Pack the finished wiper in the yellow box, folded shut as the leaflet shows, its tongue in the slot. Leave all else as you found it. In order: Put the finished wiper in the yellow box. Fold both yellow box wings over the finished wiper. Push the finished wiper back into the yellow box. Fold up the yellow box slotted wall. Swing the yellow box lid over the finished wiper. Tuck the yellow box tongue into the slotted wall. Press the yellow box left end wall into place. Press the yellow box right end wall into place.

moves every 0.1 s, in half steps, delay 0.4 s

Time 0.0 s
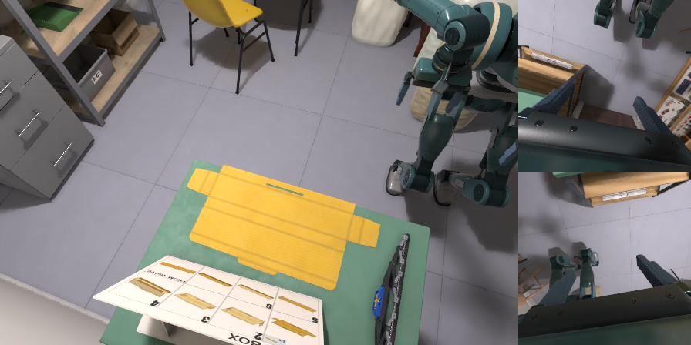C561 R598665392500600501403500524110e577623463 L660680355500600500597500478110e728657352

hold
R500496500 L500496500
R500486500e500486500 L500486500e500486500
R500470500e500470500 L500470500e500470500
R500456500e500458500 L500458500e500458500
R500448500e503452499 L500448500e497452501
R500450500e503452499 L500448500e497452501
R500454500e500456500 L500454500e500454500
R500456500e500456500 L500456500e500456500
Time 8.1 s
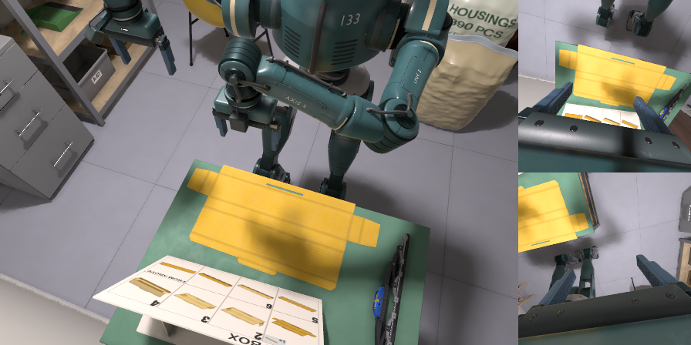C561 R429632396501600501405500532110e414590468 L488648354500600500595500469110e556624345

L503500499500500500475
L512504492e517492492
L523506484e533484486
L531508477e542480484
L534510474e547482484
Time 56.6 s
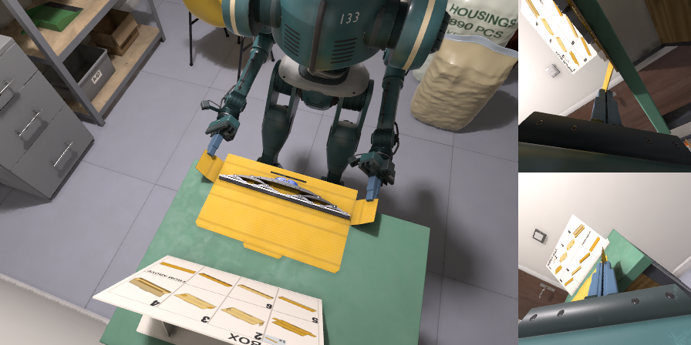C561 R453707381469501405430567523001e498686500 L569707343469501405570567477001e603686466

R491502472 L489500471 B485500500
R490502469 L489500471 B484500500
R490500469 L489500471 B484500500
R490500469 L488500468 B484500500
R490500469 L488500468 B483500500
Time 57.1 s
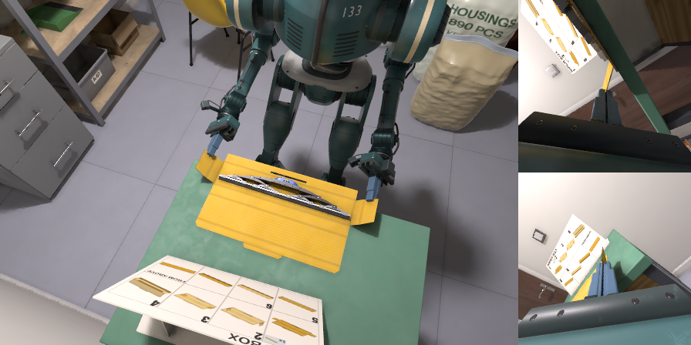C561 R453707381469501405429567523001e497691502 L569707343469501405570568477001e605690466

R490500469 L488500468 B483500500
R492500470 L489500471 B484500500
R492500470 L491500472 B485500500
R491502472 L490500473 B485500500
R492502474 L490500473 B486500500
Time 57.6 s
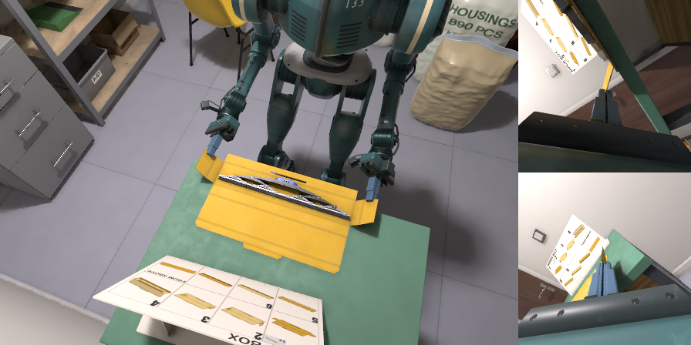C561 R453707381469501405429567523001e496695503 L569707343469501405570568477001e607695466

R493500477 L491500476 B488500500
R494500480 L492502479 B489500500
R495500482 L494500484 B491500500
R496500485 L495500487 B492500500
R496500489 L496500489 B494500500
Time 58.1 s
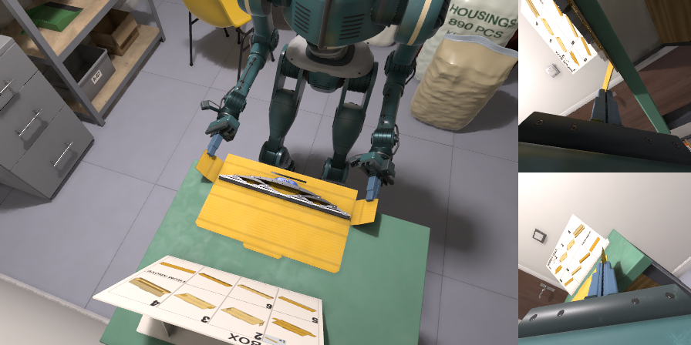C561 R453707381469501405429567523001e495699504 L569707343469501405570568477001e608699467

R499500493 L497500492 B496500500
hold
hold
R500500500
hold
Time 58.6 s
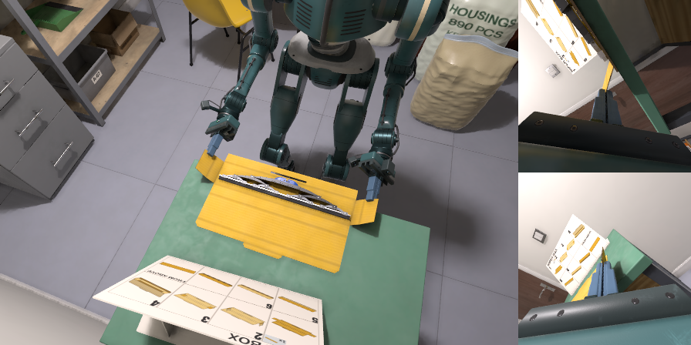C561 R453707381469501405430567523001e494701504 L569707343469501405570568477001e609700467

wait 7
R503498499502500510500 L497498501498500490500
R508494497507500519500 L493494501493500481500
R511492496510500527500 L489492504492500474500
R513492495511500529500 L489492506489500471500
R515492496510500531500 L487492505490500469500
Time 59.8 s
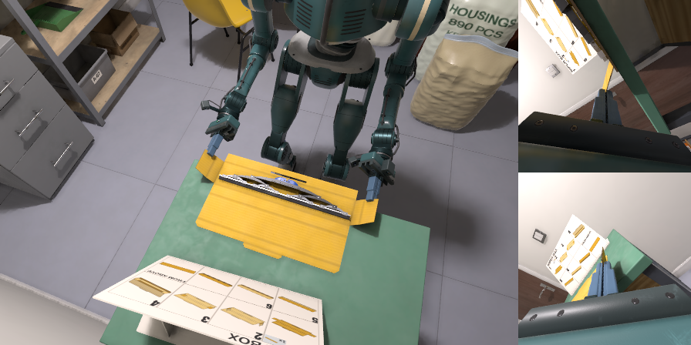C561 R453707381469501405429567524001e494701504 L569707343469501405571567477001e609701467

R515494496510500531500 L485492504490500469500
R513494495510500531500 L485494504490500469500
R513496495510500531500e498500499 L485494504490502469500e503500499
R516496494510500531500 L485496504490502469500
R516498494511500534500 L487496505490500469500
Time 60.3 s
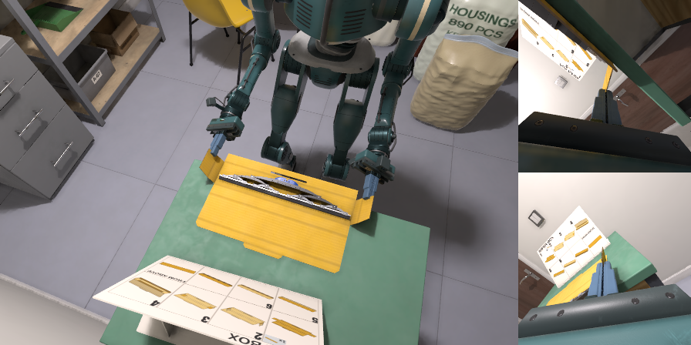C561 R456705380469501405415544529001e496701504 L566705344469501405585545473001e607701468

R516498494511498534500 L484498506491500467500
R516500494512498532500 L485498504491500467500e503500499
R516502494510500531500 L485500504490500469500
R516504494510500531500 L487500505490500469500
R513504495511500529500 L487504505492500470500
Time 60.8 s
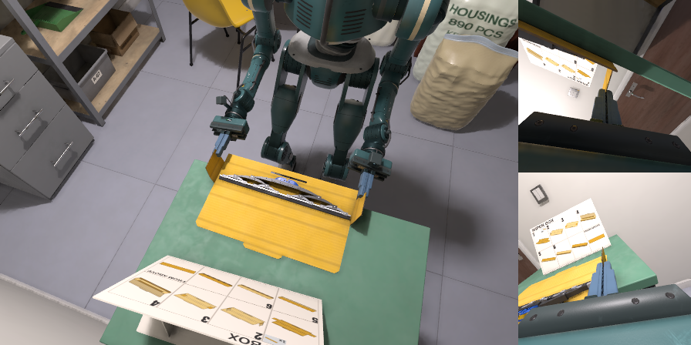C561 R459703379468501405406515531001e497701504 L563703345469500405594516470001e605701468

R511506494510500527500 L487504505493500472500
R511506496508500526500e522500495 L487504505494500475500
R511508496507500523500e520500494 L488504503495500478500
R507506499506500516500e512500497 L490504502497500483500
R503506499504500511500 L493502501498500490500
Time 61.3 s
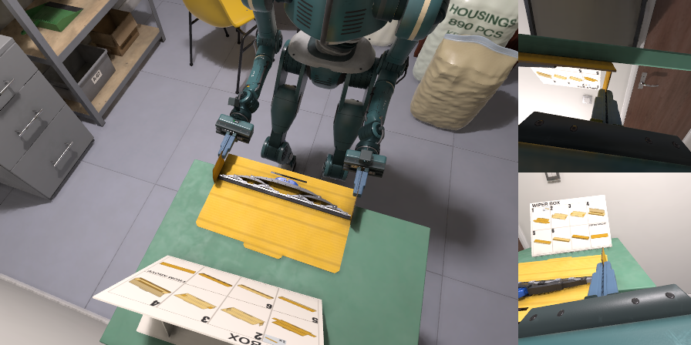C561 R463703377468501405406486531001e498701503 L559703346469500405594486469001e603700469

R500506500 L493500501500500496500
hold
L496500500502500501500
hold
hold
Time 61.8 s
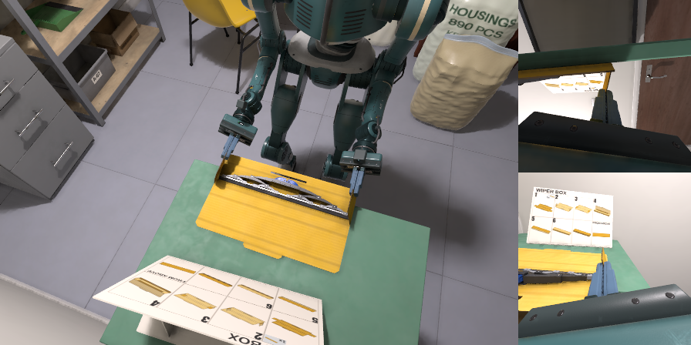C561 R465704377468500405410469530001e501701502 L557704347469500405590470470001e601701470

hold
Le511500494
Le522502490
Le536502484
Le556502475
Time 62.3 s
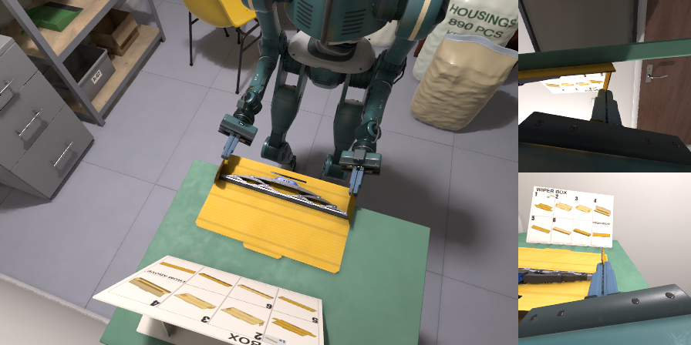C561 R465704377468500405410469530001e502701502 L557704347469500405591470470001e601701469

Le570502462
Le579498453
Le579494444
Le574490439
L498500499e570486435
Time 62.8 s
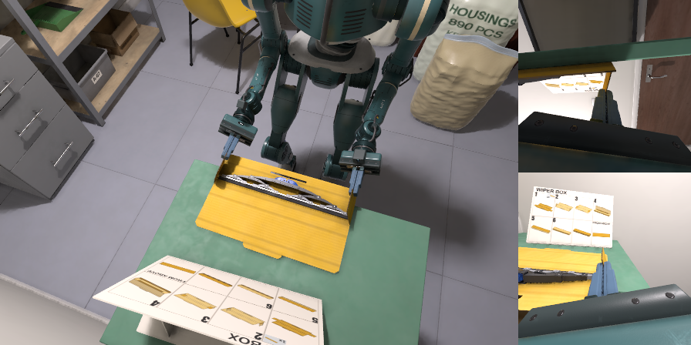C561 R465704377468500405410469530001e502701501 L557703347469500405591470470001e607701467

R500504500503500499500 Le564482433
L498500499e544484448
hold
hold
hold
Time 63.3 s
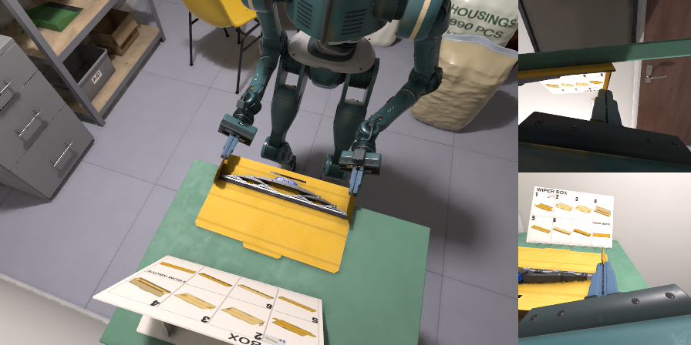C561 R465704377468500405410469530001e503701502 L557704347469501405591470470001e627699452

hold
Re475502506
Re451504510
R500504500e426502512
Re409498511
Re401494505
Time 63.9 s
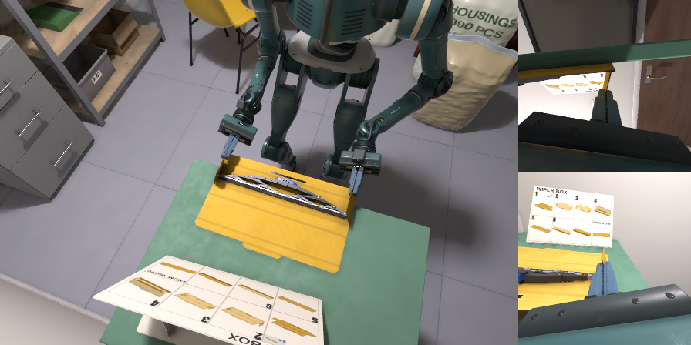C561 R465704377468501405410469530001e501701502 L557704347469501405591470470001e632697446

Re403490499
Re402486492
Re406482485
Re427484486
hold
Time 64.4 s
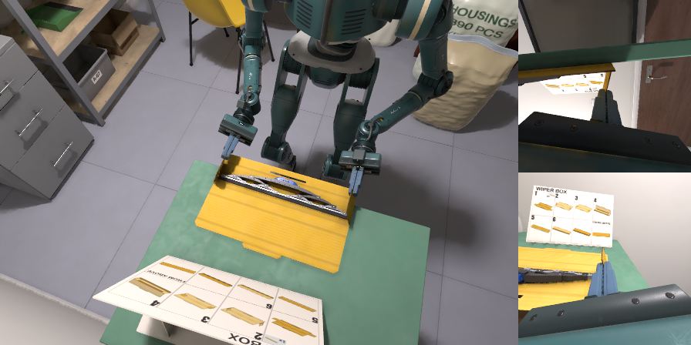C561 R465704377468501405410469530001e483701504 L557704347469501405591470470001e632697446

hold
hold
R503504499502498505500 L499500502496500494500
R503504499505498513500 L497500501495500487500
R503504497508500521500 L496502500492500479500
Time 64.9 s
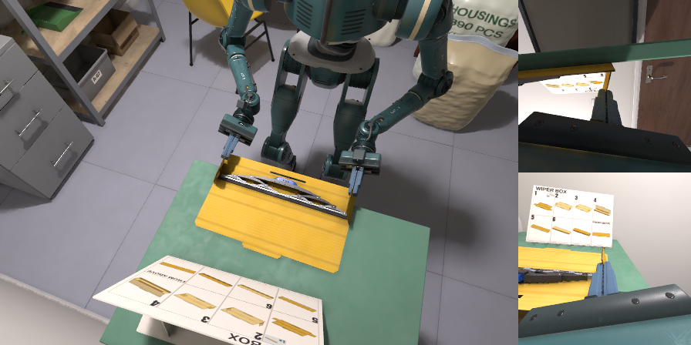C561 R465704377468501405410469530001e464697502 L557704347469501405591470470001e632697446

R505504498510500527500 L496502500490500473500
R505504498511500529500 L497502501490500469500
R505504498511500529500 L497502501490500469500
R503504499510500531500 L496502500490500469500e507496485
R503506499512500532500 L496504500490500469500
R503506497510498531500e485496493 L497504501489500471500
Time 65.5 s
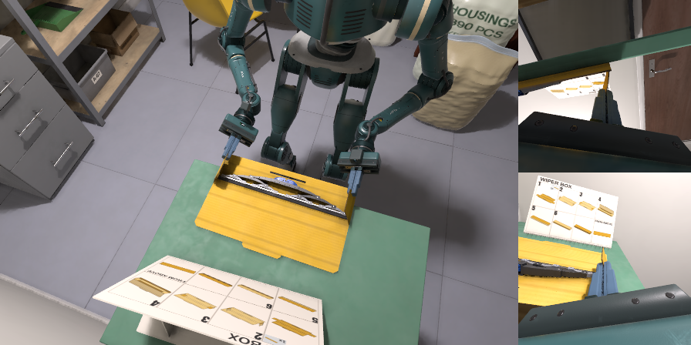C561 R466704376468501405415456528001e463697501 L556704347469500405585456472001e632697445

R505506498511498529500 L497504501489500471500
R503506499511500529500 L496504500490500469500
R503506499510500531500 L496504500490500469500
R503506499510500531500 L497504501490500469500
R503506499511498529500 L500504500490500469500
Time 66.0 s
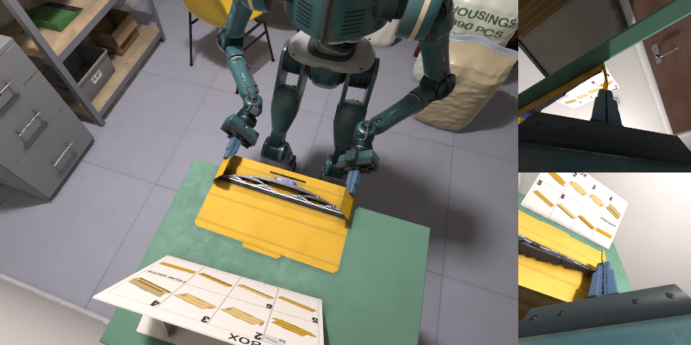C561 R467705376468501405431432523001e462697500 L555705348469500405570432477001e633697443

R503506499511498529500 L498504499490502469500
R503506499510500531500 L498506499489502471500
R502506501510500531500 L497506501491500472500
R502506501511498529500 L499506502490500469500
R500506500511498529500 L500506500490500469500
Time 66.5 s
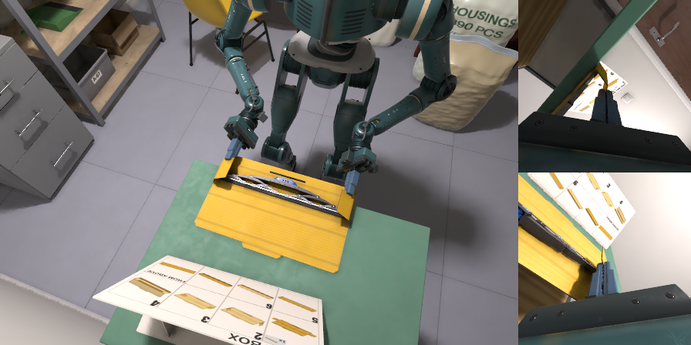C561 R468706376467501405453413516001e460697498 L554706348469500405548414484001e633696441

R500506500510498531500 L500506500490502469500
R500506500510498531500 L500506500489502471500
R503506499509498528500 L499506502491502472500
R503506499509498528500 L500506500492500470500
R500506500511498529500e485496493 L500506500490502469500e506496487
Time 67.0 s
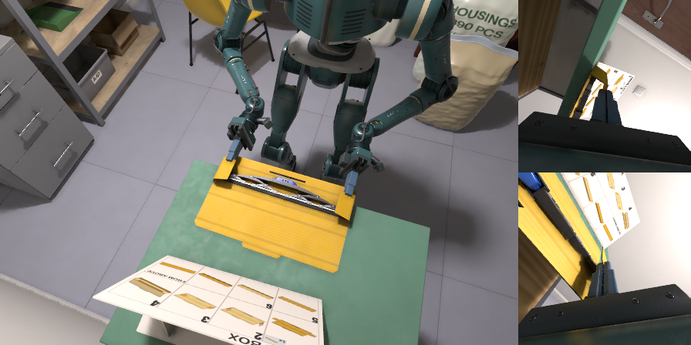C561 R468708376467501406478403507001e460697497 L554707348469500405522403493001e634696440

R497506501510498531500 L503506499490502469500
R497506501511498529500 L503506499491502472500
R500506500509498524500 L500506500493500477500
R500504500505498518500 L500504500495500482500
R500502500502498510500 L500502500498502490500
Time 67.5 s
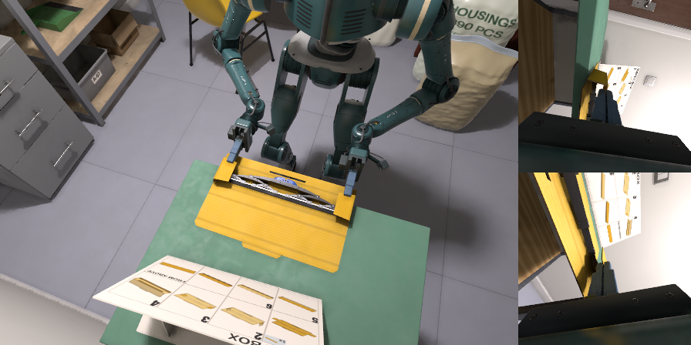C561 R468709376467500406505400498001e458696496 L554709348469500405495400501001e634696438

hold
hold
R500498500497498488500 L500498500505500513500
R498494499492498474500 L503496499508500526500
R497494501490500469500 L503494499510500531500
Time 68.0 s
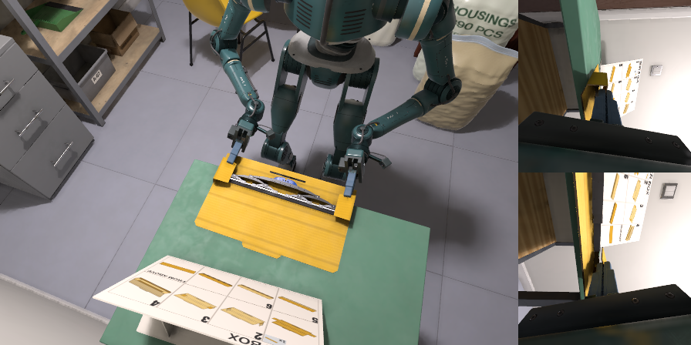C561 R468710376467500406524403492001e457696496 L554710348469500405476403507001e635695437

R497492501489500466500 L503494499510500531500
R497492503489498466500 L503494499512500532500
R495494502490498469521 L504494500510500531521
R497494501490500473500 L503494499509500528500
R499496502493500477500 L501496498507500523500
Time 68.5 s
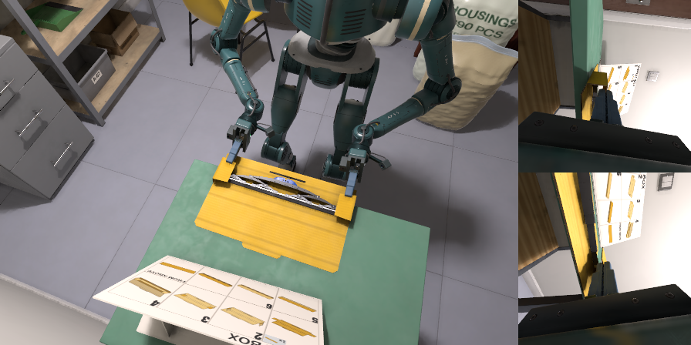C561 R467709376467500406510401496001e457696496 L554709348469500405491400503001e635695438

R500496500496500485500 L500498500506500516500
R498498499497500492500 L502498501
L502498501501500503500
R500500500
hold
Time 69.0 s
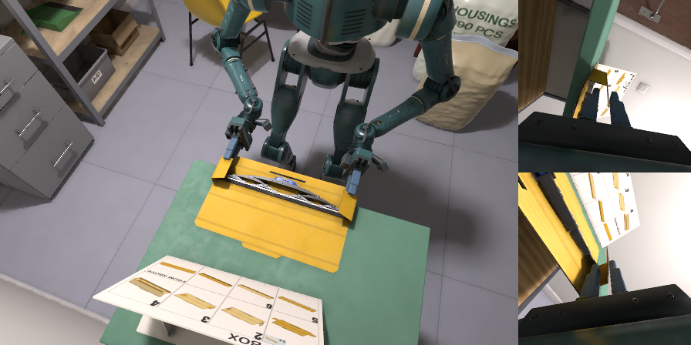C561 R467708376467501405483402505022e458696498 L555707348469500405517402494022e635696439

hold
hold
hold
hold
hold
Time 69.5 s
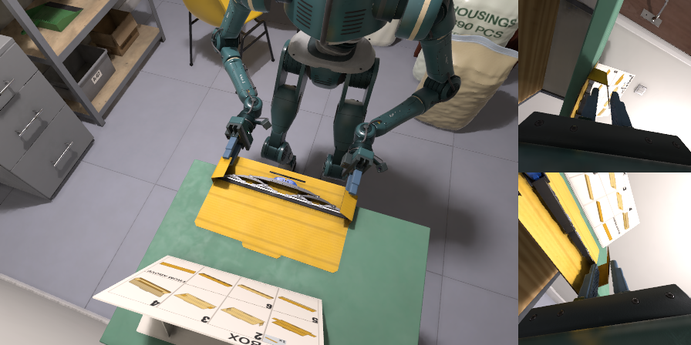C561 R466708376467501406480402506022e458696498 L555707348469500405521402493022e635696440

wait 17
R496498500495500487506 L499498497505500513506
R490494502491500472510 L499496497511500529510
R492492503488500464500 L501494498512500536500e502500501
R495492502488500464500 L503494499512500536500
R495494502487500466500 L503494497511500534500
R495494502488500468500 L505494498510500531500
R497496503492500474500 L505494498508500526500
R497496501494500480500e496496500 L505496498506500520500
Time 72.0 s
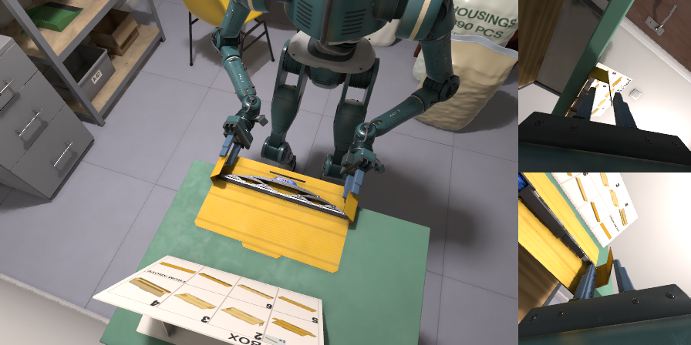C561 R465707377467501405464407512032e458696499 L555706347469501405537408488032e635696440

R497498501496500489500 L503498499503500512500
L500500500
R498500499500500500500
hold
hold
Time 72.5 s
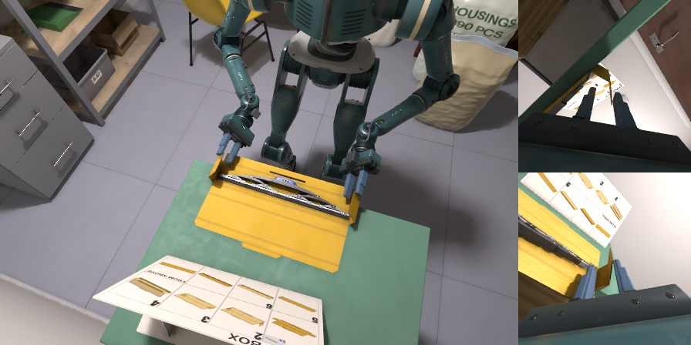C561 R464705377468501405441421519032e459696500 L557705347469500405559422480032e635696441

hold
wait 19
R498500499498500490493 L502498496503500508493
R494498499495500482500 L503496495508500517500
R492496498492500479492 L503496493508500521493
R492496498492500479500 L503496495508500521497
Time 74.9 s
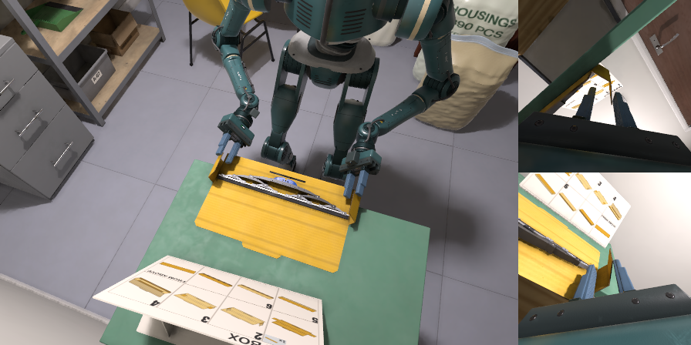C561 R464705377468501405440422520032e458695500 L557705347469500405561423480032e635696442

R492498498492500479500 L505498494508500521500
R491498500492500479500 L505496494507500523500
R493498501494500480500 L505496494506500520500
R494496499494500480494 L503496493507500519494
R494496493495500487500 L500496491503500512500
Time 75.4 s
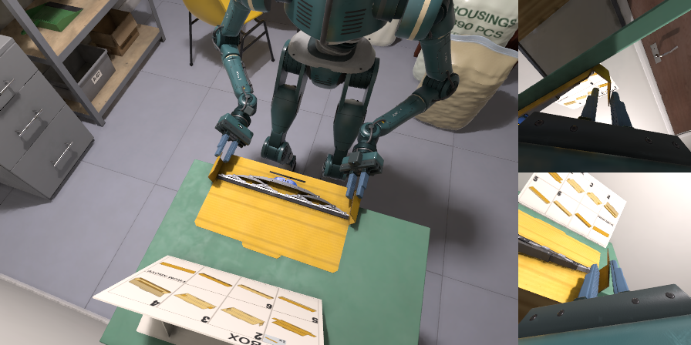C561 R462705377468501405429434524021e459695500 L557704345469501405572435476022e635696442

R494498489 L497498488
R495500487 L496500485
R495500487 L495500487
R498500490 L497500492
hold
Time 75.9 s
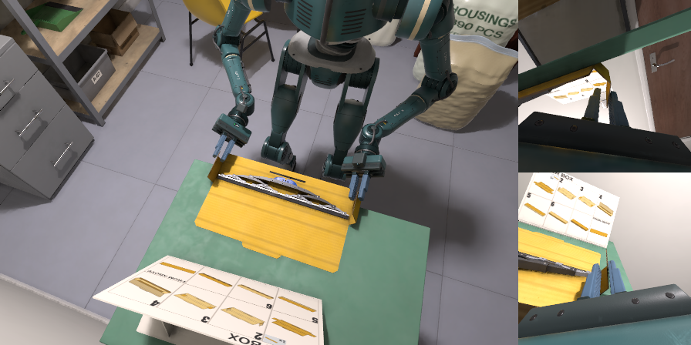C561 R460704376468501405419447527015e459696501 L558703343469500405581448473016e634696442

hold
hold
R500500500500500500484 L500500500502500501484
hold
L500500500500500500500
